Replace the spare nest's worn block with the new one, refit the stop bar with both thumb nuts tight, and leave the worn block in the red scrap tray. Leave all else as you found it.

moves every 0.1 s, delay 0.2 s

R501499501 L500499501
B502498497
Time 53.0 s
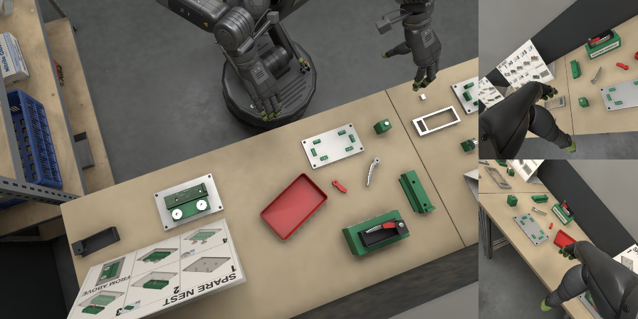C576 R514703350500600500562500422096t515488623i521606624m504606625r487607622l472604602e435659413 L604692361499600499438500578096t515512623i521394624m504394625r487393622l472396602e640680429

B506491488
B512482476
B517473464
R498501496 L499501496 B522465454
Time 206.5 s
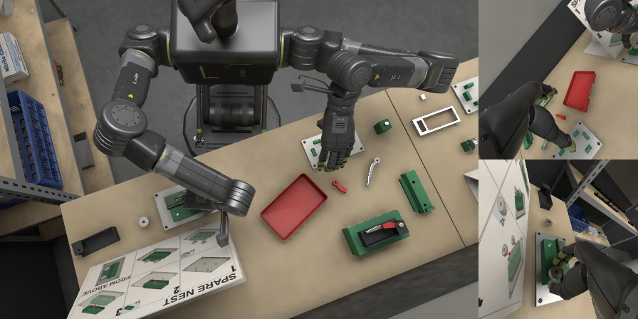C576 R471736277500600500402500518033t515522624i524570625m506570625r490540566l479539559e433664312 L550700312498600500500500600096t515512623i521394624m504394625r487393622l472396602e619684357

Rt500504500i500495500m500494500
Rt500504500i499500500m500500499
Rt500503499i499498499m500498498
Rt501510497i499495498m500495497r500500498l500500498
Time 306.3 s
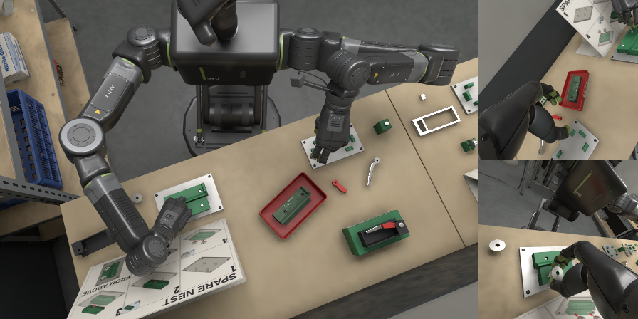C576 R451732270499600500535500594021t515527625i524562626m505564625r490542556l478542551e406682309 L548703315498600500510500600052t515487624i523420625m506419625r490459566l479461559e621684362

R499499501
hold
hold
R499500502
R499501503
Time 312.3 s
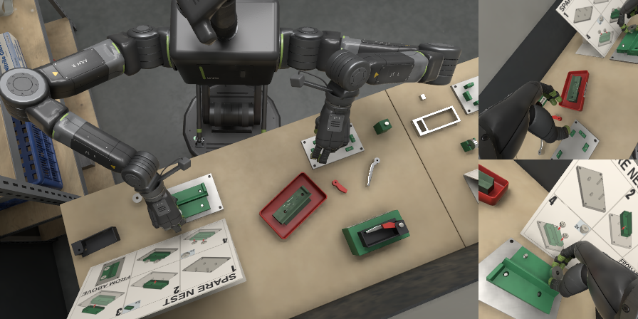C576 R452736272500600500531500405021t516528625i524562626m506565626r490543556l478542551e378668333 L548703315498600500510500600052t515487624i523420625m506419625r490459566l479461559e621683362

R498499502500521501500e515490492
R498499502500521501500
R498499501500521501500
R498500501501521500500
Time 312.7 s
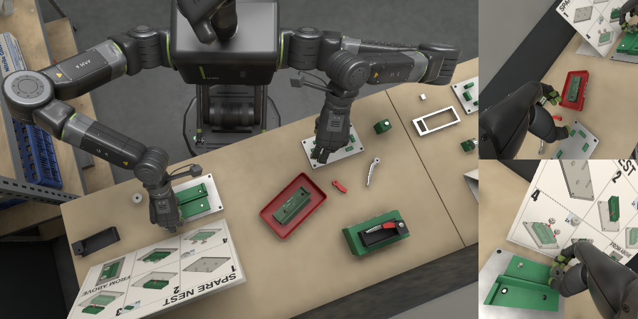C576 R453736272501600500506500400021t516528624i524562626m506565625r490543556l478542551e382666331 L548703315498600500510500600052t515487624i523420625m506419625r490459566l479461559e621683362

R498499502501521500500e518492491
R498499502501521500500
R498499502500521501500t500519495
R498499502500520501500
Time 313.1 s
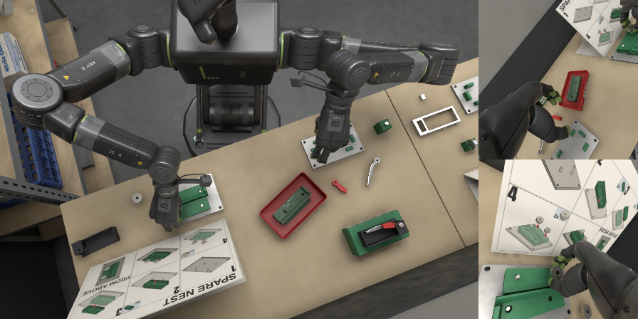C576 R453736272501600500474500403021t516528624i524563626m506565625r490543556l478542551e390662326 L548703315498600500510500600052t515487624i523420625m506419625r490459566l479461559e621683362

R498499502501521500500e520494491
R498499502501521500500
R498499502501521500500
R498499502501521500500
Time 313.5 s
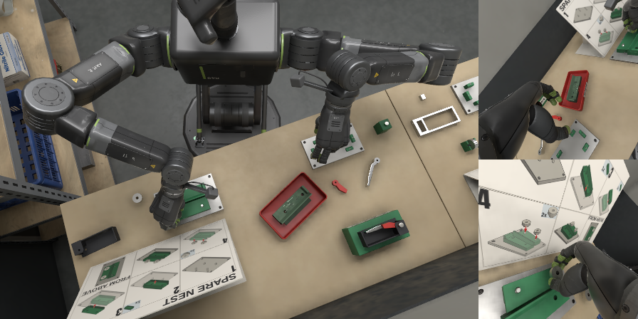C576 R453736271501600500447500415021t516528625i524562626m506565625r490543556l478542551e398660323 L548703315498600500510500600052t515487624i523420625m506419625r490459566l479461559e621683362

R498499502501521500500
R498499503501521501500
R498499502501520501500t499519494e518499493
R498499502501521500500
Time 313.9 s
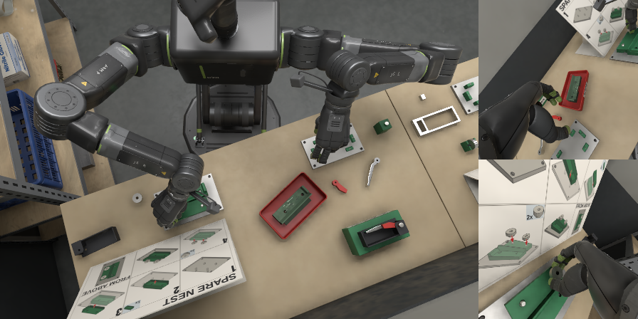C576 R453736271501600500428501431021t516528625i524562626m506565625r490543556l478542551e402660320 L548703315498600501510500600052t515487624i523420625m506419625r490459566l479461559e621683362

R498499502500521500500
R498499502500521500500
R498499503501520500500
R498499503501521500500e517499496
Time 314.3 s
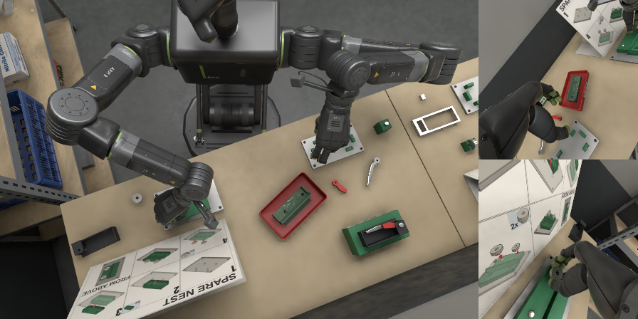C576 R453736271501600499409500458021t515527625i524562626m506564625r490543556l478542551e410661317 L548703315498600500510500600052t515487624i523420625m506419625r490459566l479461559e621683362

R498499503501521500500
R499499503501520500500
R499499503501513500500
hold
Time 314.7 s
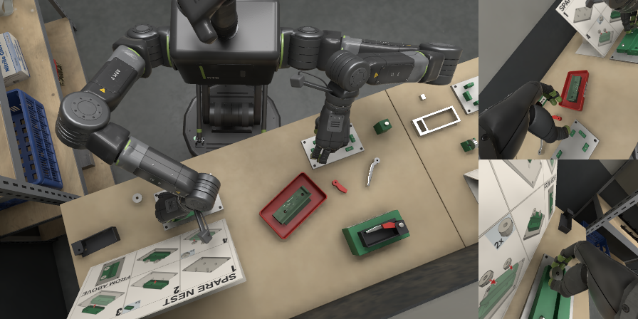C576 R452736271500600499402500482021t515527625i524561626m506564625r490543556l478542551e415661315 L548703315498600501510500600052t515487624i523420625m506419625r490459566l479461559e621683362

Ri498489497m500493498
hold
hold
R499499503501508500500e506500499
R499500503501515499500
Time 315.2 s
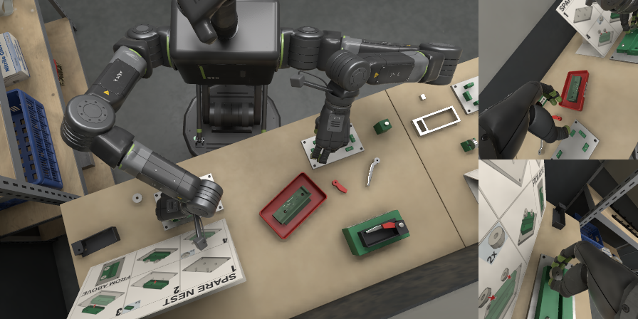C576 R452736270500600499400500493021t515527625i524561626m507564625r490543556l478542551e416662315 L548703315498600500510500600052t515487624i523420625m506419625r490459566l479461559e621683362

R499500503501516499500
R499500503501512500500
R499500503501507500500
hold
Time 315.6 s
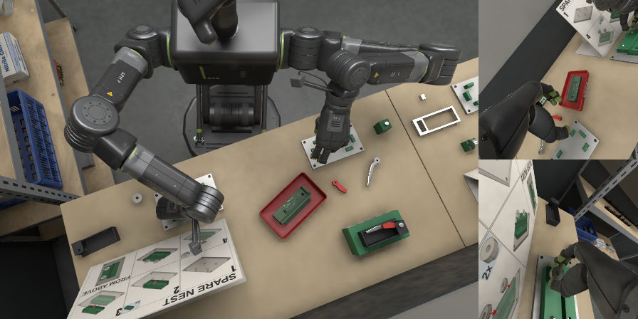C576 R452736270500600499400500509021t515527625i524561626m507564625r490543556l478542551e418662314 L548703315498600500510500600052t515487624i523420625m506419625r490459566l479461559e621683362

hold
R500498503
R500497504
hold
hold
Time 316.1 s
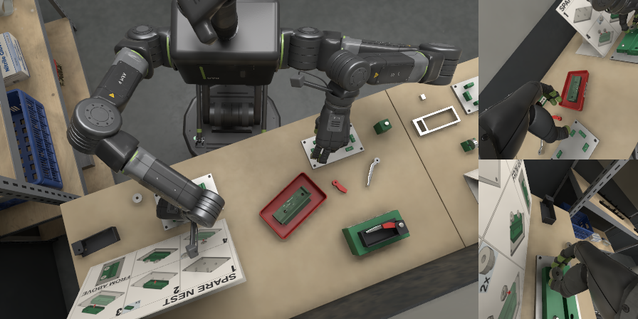C576 R452736270500600499401500515021t515527625i524561626m507564625r490543556l478542551e419663313 L548703315498600500510500600052t515487624i523420625m506419625r490459566l479461559e621683362

hold
Rt500510497i499495498m500496498
Rt499500500i500499500m500499500
Rt500499500i500501500m500501500
Rt499499500i499502500m500502500
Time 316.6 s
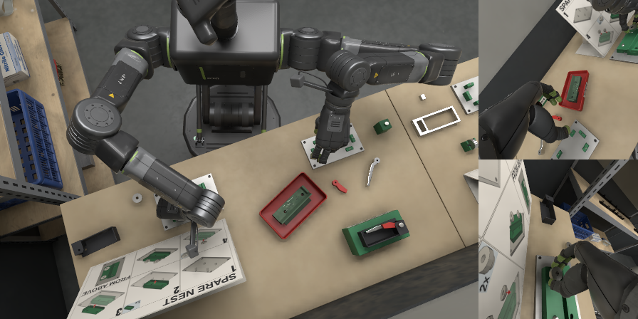C576 R452736271500600499401500515023t515525625i524562626m507564625r490543556l478542551e419663313 L548703315498600500510500600052t515487624i523420625m506419625r490459566l479461559e621683362

Rt500499500i499502500m500503500
Rt500498500i499502500m500503500
Rt500493499i500511499m500508500r500498503l500499503
Ri500512499m500508500r500497504
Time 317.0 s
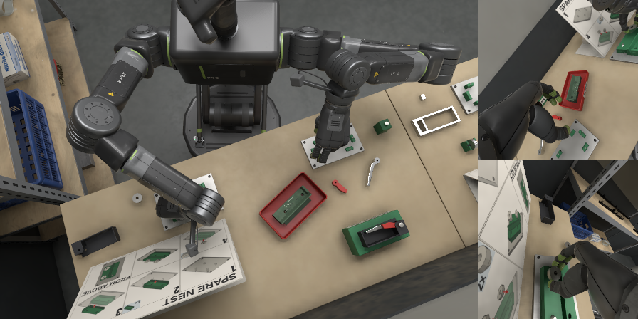C576 R452735271500600500401500515028t515523625i524565627m507567626r490543556l478542551e419663313 L548703315498600500510500600052t515487624i523420625m506419625r490459566l479461559e621683362

Rt500497500i500508499r500498507l501498506
Rl500499503
Rt500501500i500499500r500500504
Rr500500502l500500502
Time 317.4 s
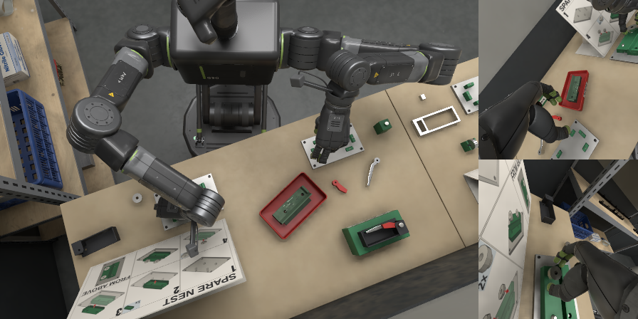C576 R452735271500600500401500515043t515518625i524576626m507574625r490540562l479540556e419663313 L548703315498600500510500600052t515487624i523420625m506419625r490459566l479461559e621683362

R499498501500496500500m499501500r500500502
R499498501500488500500
R500498501500476499500l501500502
R500498501500463499500e483489510
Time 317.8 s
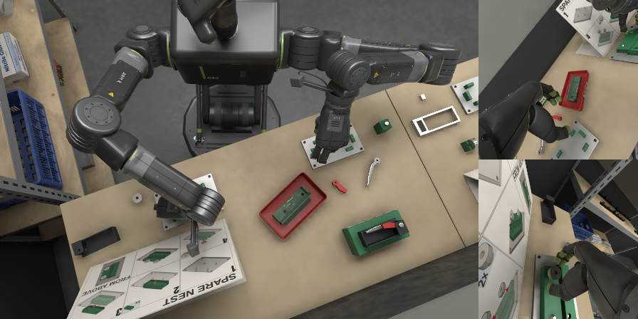C576 R452735271500600500400500508042t515519624i524575626m506575625r490540566l478539558e418662314 L548703315498600500510500600052t515487624i523420625m506419625r490459566l479461559e621683362

R499498501500454500500
R498499501499450500500
R499499501500450500500e464495516
R499499501500450500500
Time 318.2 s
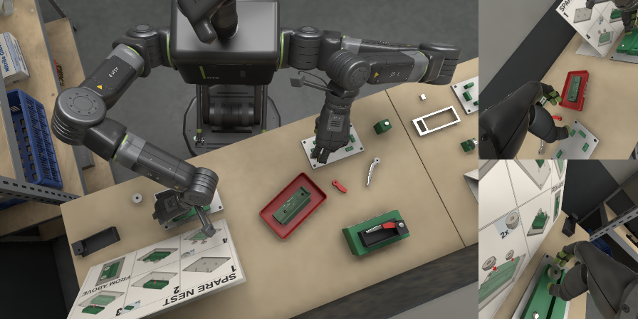C576 R453735272500600501409500458042t515519624i524575626m506576625r490540566l479539559e412659317 L548703315498600500510500600052t515487624i523420625m506419625r490459566l479461559e621683362

R500498501500450500500e457503520
R499499502500450499500
R499499501500450499500e454514523
R498499501500450499500
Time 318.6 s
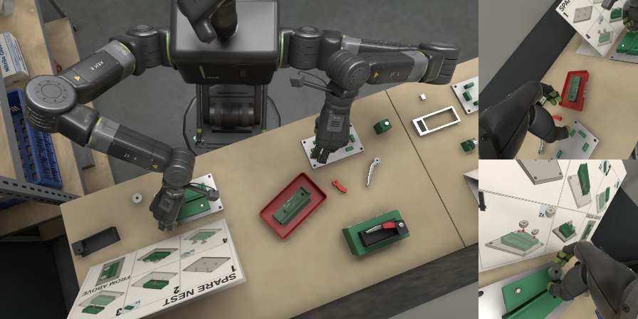C576 R453735272500600501458501409042t515519624i524575626m506576625r490540566l479539559e397659324 L548703315498600501510500600052t515487624i523420625m506419625r490459566l479461559e621683362

R499499501500451499500e464517520
R499499501499455499500
R499499500499457499500
R499500500500459499500
